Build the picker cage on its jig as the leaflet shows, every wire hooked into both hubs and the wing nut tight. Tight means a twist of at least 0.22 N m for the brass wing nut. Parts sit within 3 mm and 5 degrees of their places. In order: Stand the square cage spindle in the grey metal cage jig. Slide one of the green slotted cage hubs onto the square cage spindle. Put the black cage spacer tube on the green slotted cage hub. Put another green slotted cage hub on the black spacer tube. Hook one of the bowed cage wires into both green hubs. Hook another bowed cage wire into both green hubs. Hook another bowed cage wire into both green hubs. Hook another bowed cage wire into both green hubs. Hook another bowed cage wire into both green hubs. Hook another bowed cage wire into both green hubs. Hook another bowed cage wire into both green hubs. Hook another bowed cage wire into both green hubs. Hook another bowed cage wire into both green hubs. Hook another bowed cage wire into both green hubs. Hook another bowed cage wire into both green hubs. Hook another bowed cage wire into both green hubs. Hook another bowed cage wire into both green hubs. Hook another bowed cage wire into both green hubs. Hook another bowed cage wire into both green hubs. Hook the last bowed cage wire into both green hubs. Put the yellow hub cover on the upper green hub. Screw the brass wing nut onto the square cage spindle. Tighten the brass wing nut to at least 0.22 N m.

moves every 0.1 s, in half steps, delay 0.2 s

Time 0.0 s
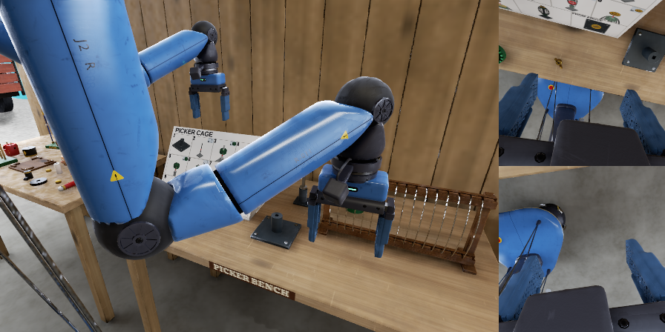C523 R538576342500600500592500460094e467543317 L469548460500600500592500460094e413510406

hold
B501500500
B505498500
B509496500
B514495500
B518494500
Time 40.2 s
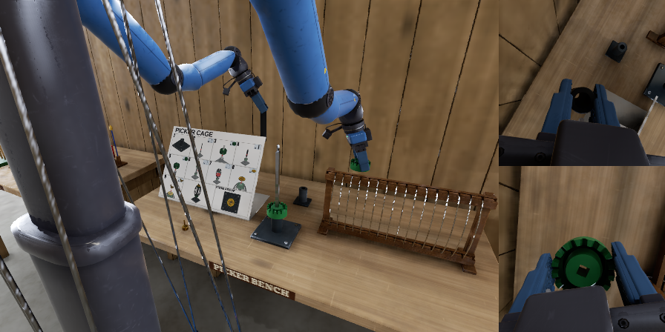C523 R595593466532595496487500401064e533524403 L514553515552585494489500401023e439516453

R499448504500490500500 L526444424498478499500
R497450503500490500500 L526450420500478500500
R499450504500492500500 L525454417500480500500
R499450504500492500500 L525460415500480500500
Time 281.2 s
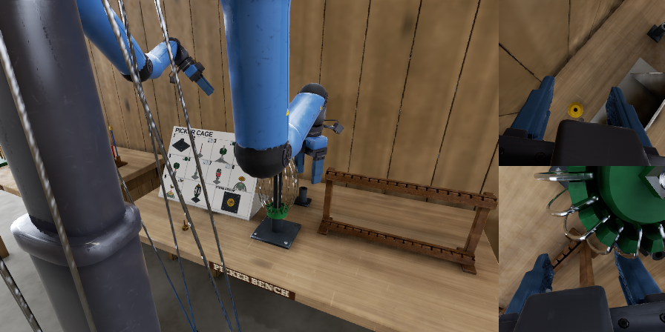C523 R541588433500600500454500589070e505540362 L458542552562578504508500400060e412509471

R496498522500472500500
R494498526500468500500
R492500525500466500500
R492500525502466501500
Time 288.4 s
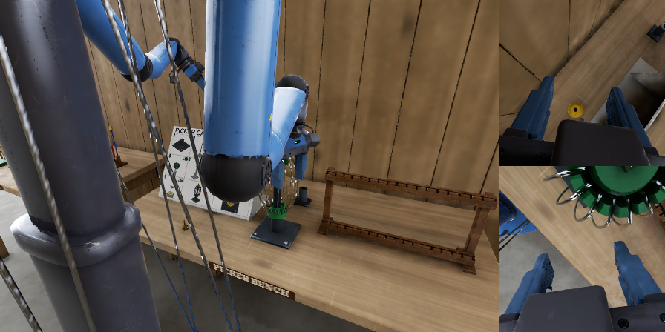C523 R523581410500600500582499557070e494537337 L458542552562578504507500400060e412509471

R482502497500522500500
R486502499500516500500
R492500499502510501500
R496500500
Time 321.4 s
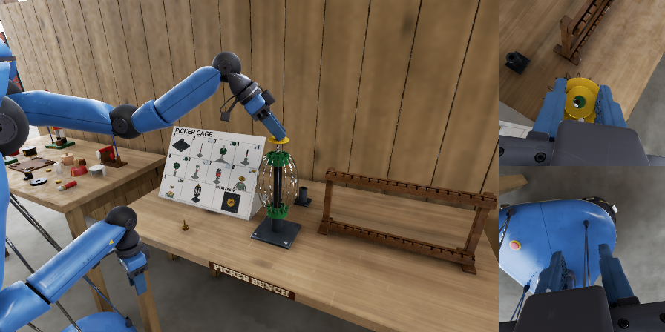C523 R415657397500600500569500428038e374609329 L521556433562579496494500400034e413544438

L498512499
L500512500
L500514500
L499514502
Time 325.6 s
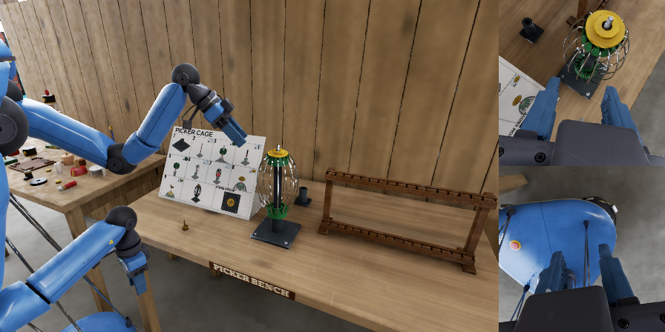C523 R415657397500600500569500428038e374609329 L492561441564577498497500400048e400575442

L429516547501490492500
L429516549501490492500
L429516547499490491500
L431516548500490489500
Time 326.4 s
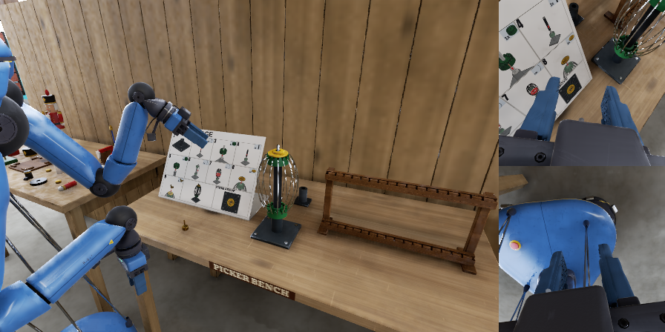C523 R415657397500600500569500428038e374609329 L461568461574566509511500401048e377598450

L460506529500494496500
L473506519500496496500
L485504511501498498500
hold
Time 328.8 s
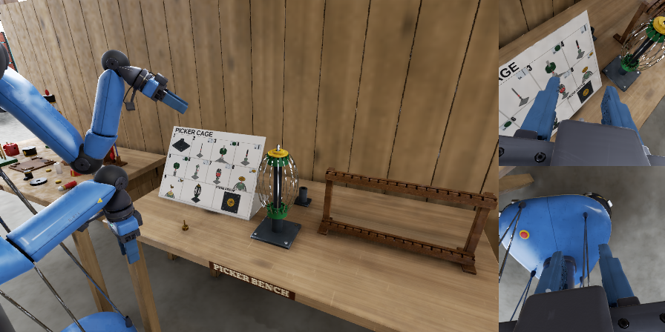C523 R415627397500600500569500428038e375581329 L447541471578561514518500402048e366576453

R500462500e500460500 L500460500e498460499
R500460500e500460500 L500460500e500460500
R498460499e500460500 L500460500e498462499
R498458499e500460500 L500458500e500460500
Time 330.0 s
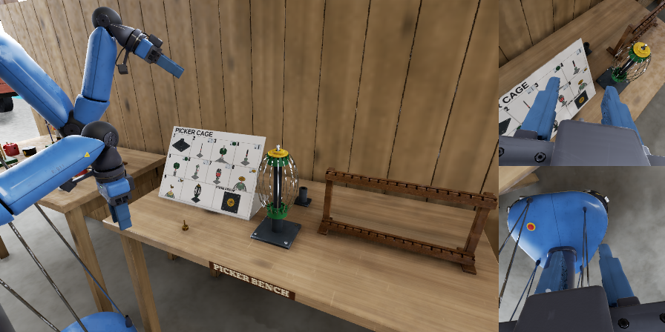C523 R415600397500600500569500428038e375554329 L447514471578561514518500402048e366549453

R500460500e500460500 L500460500e498460499
R500462500e500460500 L500462500e498462499
R500466500e499460497 L500466500e494464498
R498472499e499460497 L500472500e488468497
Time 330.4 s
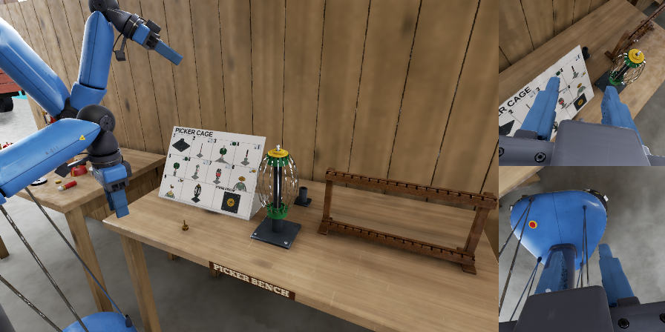C523 R415591397500600500569500428038e375545329 L447505471578561514518500402048e366540453

R498480499e499472497 L500480500e492478499
R500490500e500488500 L498488499e498490499
hold
hold
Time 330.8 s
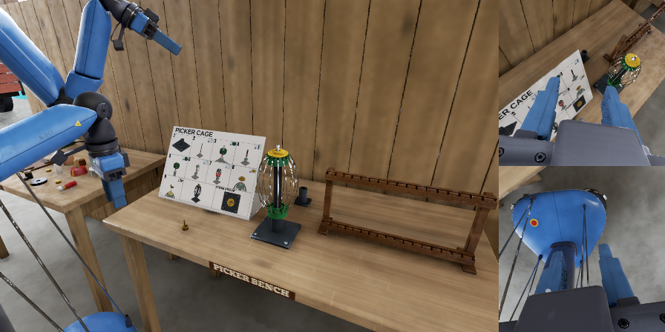C523 R415585397500600500569500428038e375537328 L448499471578561514518500402048e365533452

hold
R504502506500496500496
R507506514500492500500
R513514522500486500500 L500500500
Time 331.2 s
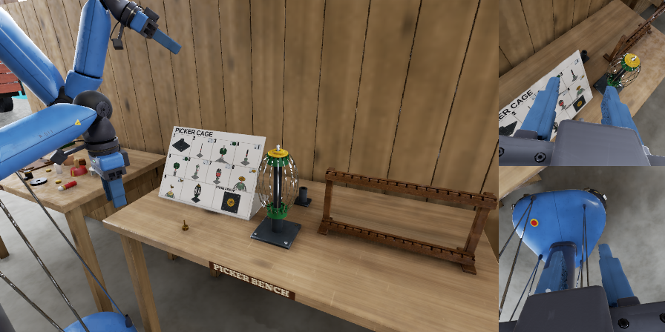C523 R415585397500600500569500428038e374536329 L447498471578561514518500402048e365533452

R519522529500480500500
R524528538500474500500
R527532545500470500500
R529534552500468500500
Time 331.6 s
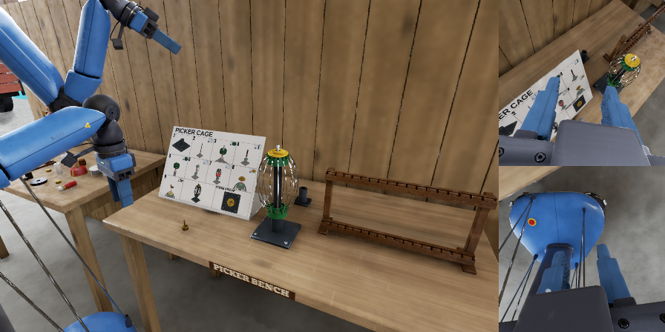C523 R418588401500600500576500435034e377538333 L447498471578561514518500402048e365533452

R530536555500466500500
R530538553501464498500
R531540551501464498500
R531540551502466501500
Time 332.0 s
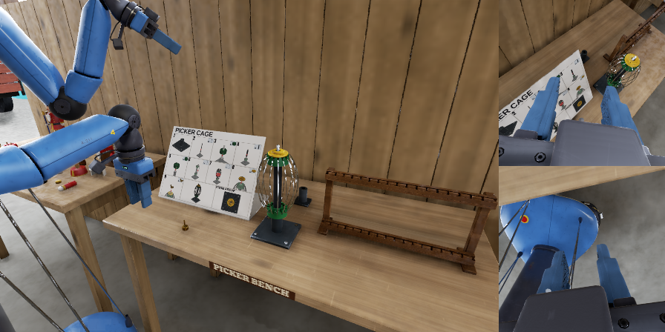C523 R424596413500600500590500456034e384541344 L447499471578561514518500402048e365533452

R532540549502466501500
R531544547501466498500
R530548544501466498500
R527550541500464500500
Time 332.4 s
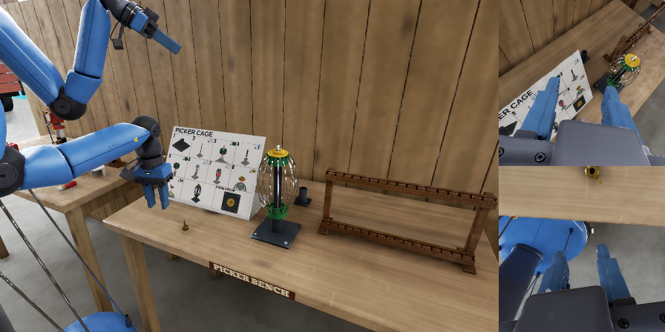C523 R431605424500600500598500482034e390543356 L447498471578561514518500402048e365533452

R526550538500464500500
R526550536503466499500
R528550533503468499500
R521548528500474500500
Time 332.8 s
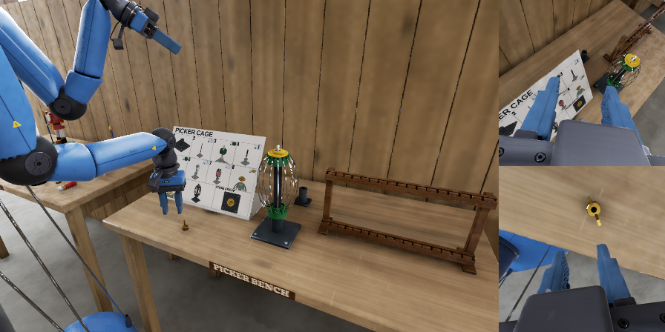C523 R438617434500600500599500510034e397542367 L447498471578561514518500402048e365533452

R515544521500482500500
R508538512501490498500
R501532503
R498528499
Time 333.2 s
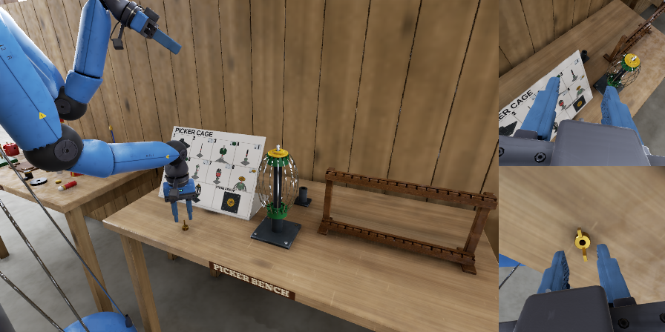C523 R442628440500600500595500530034e404540377 L447498471578561514518500402048e365532452

R500520500
R500510500
hold
hold
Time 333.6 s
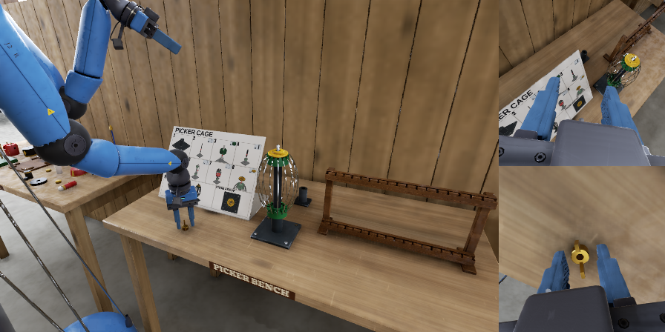C523 R443635440500600500595500531034e405539380 L447498471578561514518500402048e365532452

hold
R498502499
R498504499
R498506499
R496506499
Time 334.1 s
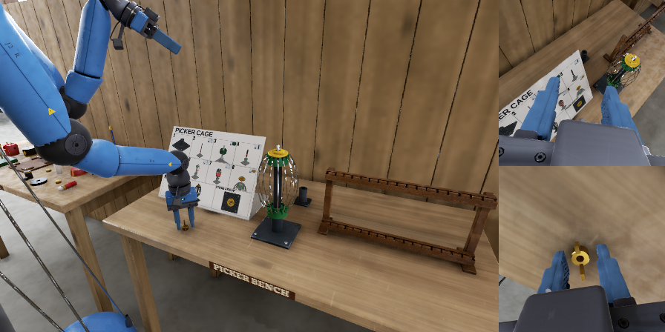C523 R443635440500600500595500531034e405539380 L447498471578561514518500402048e365533452

R498506499
R500504500
R500502500
hold
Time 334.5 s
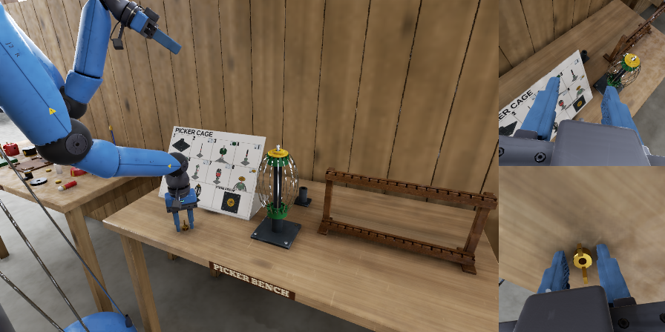C523 R442637440500600500595500531034e406539381 L447498471578561514518500402048e365533452

hold
R500500500500500500466
hold
R500498500
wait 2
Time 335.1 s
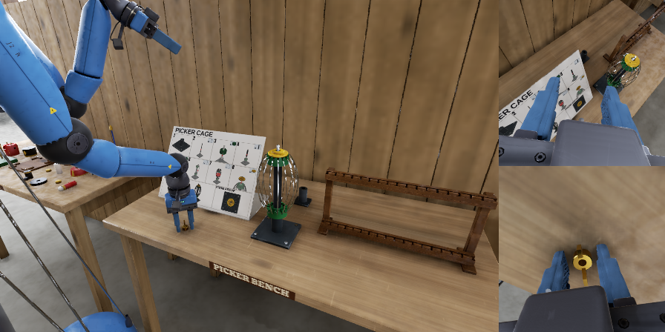C523 R442637440500600500595500531034e406539381 L447498471578561514518500402048e365533452

hold
hold
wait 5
R500492500
R500482500
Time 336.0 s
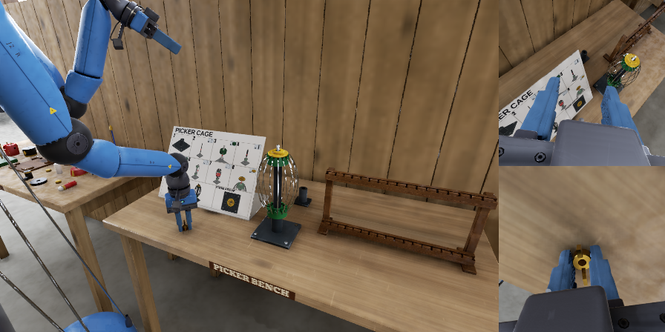C523 R442637440500600500595500531020e406539381 L447498471578561514518500402048e365532452

R498478499
R497480497
R499482497
R500484500
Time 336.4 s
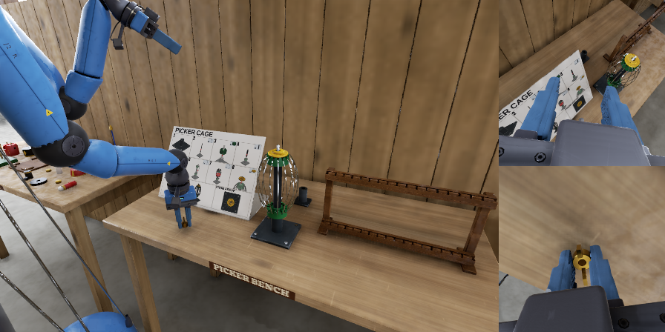C523 R442634440500600500595499531020e405539379 L447498471578561514518500402048e365532452

R500490500
hold
R500500500
hold
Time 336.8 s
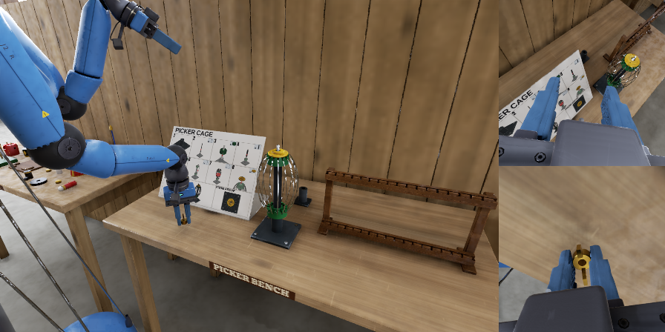C523 R442631440500600500595500531020e404540377 L447498471578561514518500402048e365533452

R500498500
R504490500500496500500
R507480499500490500500
R512462496500486500500
R519446495500480500500
R526432493500474500500
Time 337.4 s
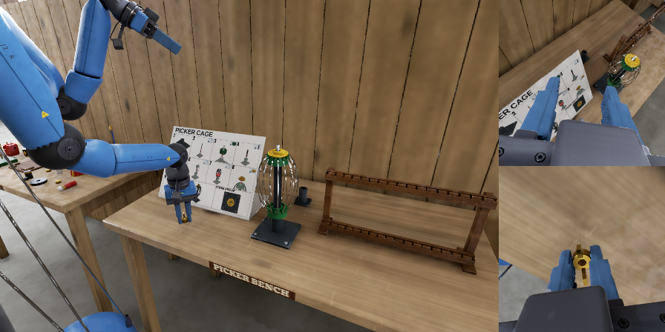C523 R443629440500600500594500535020e404540377 L447498471578561514518500402048e365532452

R528424494500472500500
R533422494498470499500
R538422491498468499500
R542422491501468498500
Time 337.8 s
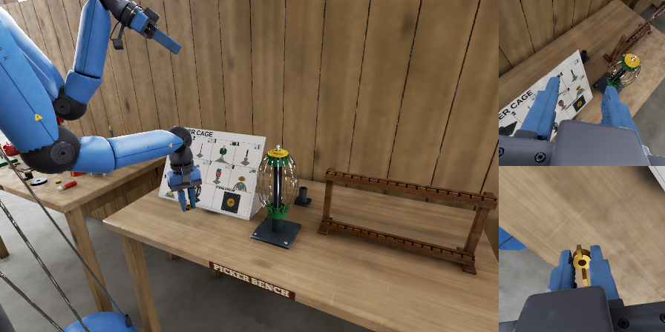C523 R448614439500600501586499551020e403541374 L447498471578561514518500402048e365533452

R544426492501468498500
R551428492500468496500
R554426494500468494500
R558430495502468494500
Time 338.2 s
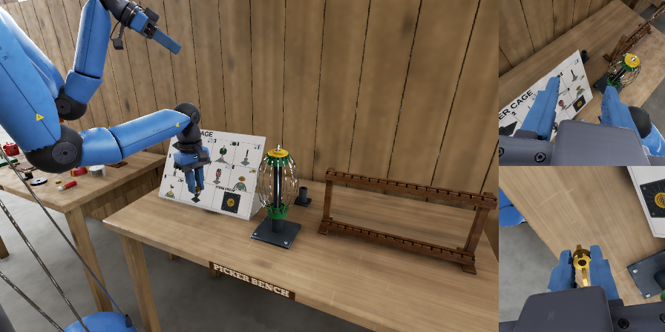C523 R457597437501600502571498571020e406540374 L447498471578561514518500402048e365533452

R560432496502468494500
R559432493500470494500
R559432493500470494500
R560436496502468494500
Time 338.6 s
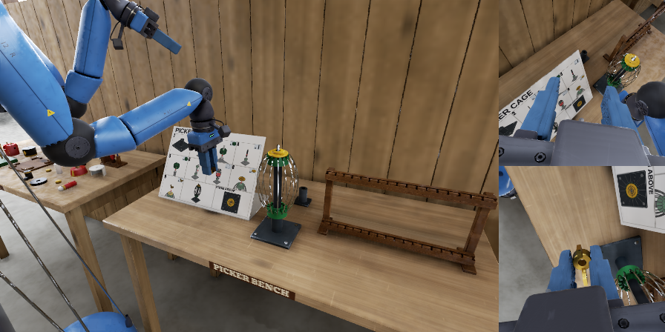C523 R470581435505600504550494586020e412538378 L447498471578561514518500402048e365533452

R560440496501468496500
R564448496499468497500
R566456496496468499500
R566466496496468500500
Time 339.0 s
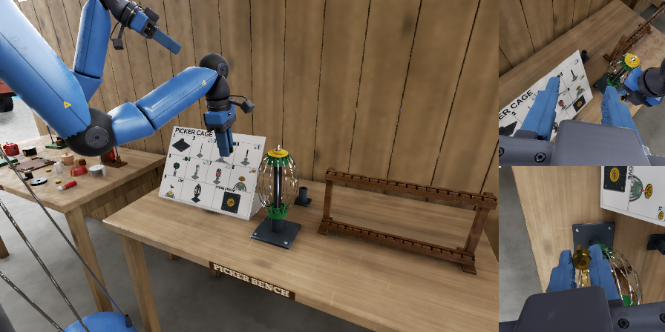C523 R484567434508599507528491596020e421534382 L447498471578561514518500402048e365533452

R566476496495468502500
R566482496495468502500
R567484494495470502500
R562490497495472502500
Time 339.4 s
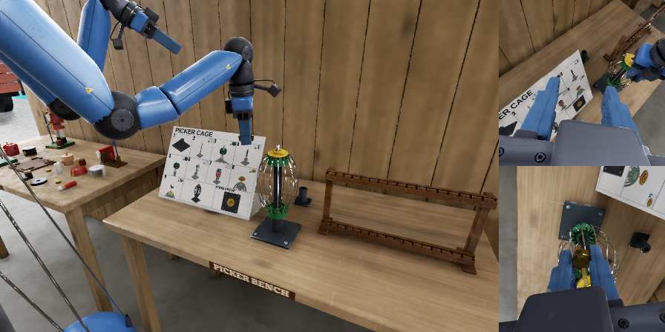C523 R499559433505600505503495600020e434527387 L447498471578561514518500402048e365533452

R555496498495474502500
R545502501497478501500
R536506501497482501500
R525506501497488501500
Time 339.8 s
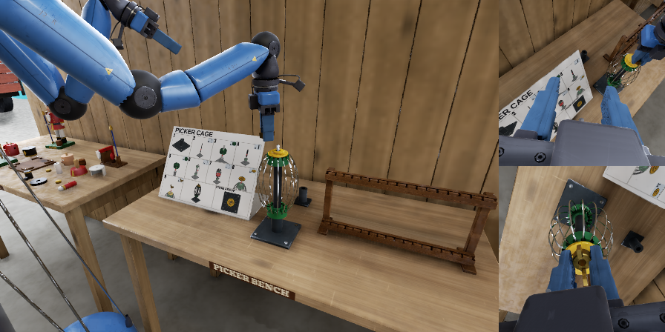C523 R512557433502600501481499598020e445517391 L447498471578561514518500402048e365533452

R519504501499492502500
R509502499500494500500
hold
hold
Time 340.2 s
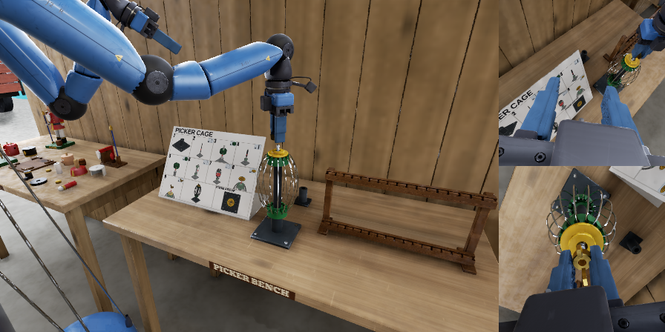C523 R519559433500600500470500596020e451511393 L447498471578561514518500402048e365533452

R500498500
hold
hold
R497502501
R497504501
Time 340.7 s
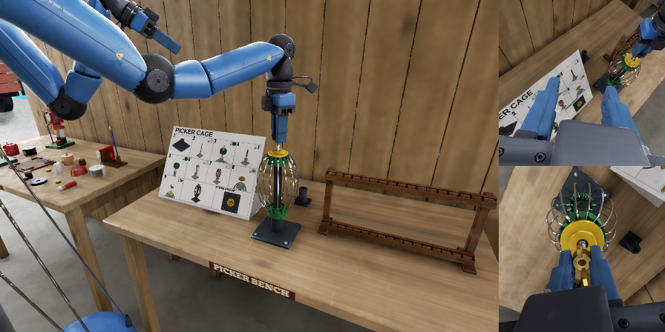C523 R519559433500600500469500595020e451511393 L447498471578561514518500402048e365532452

R498506499
R500506500
R500504500
R498502499
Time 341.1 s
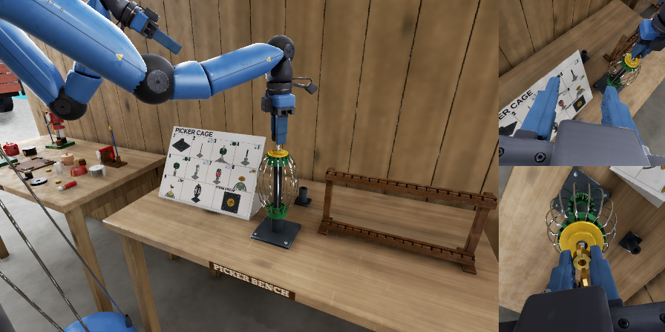C523 R519560433501600500469500595020e451511392 L447498471578561514518500402048e365532452

R498504499
R500504500
R500504500
R500504500
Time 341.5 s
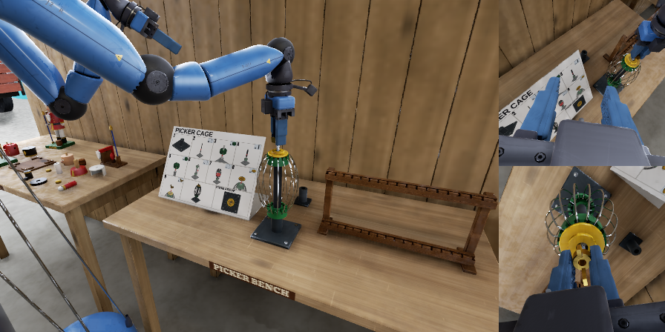C523 R519561433500600500469500595020e450512392 L447498471578561514518500402048e365532452

hold
hold
hold
R498500499
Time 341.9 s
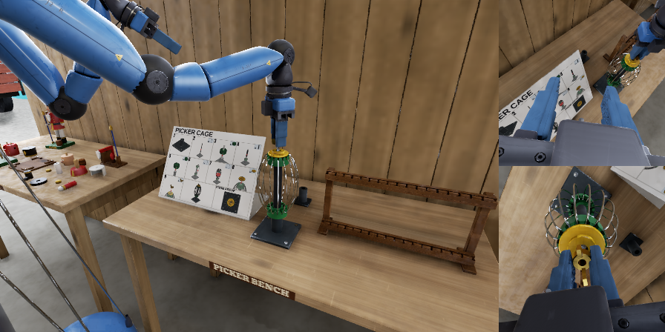C523 R519562433500600500469500595020e451512392 L447498471578561514518500402048e365532452

hold
hold
R500502500
hold
hold
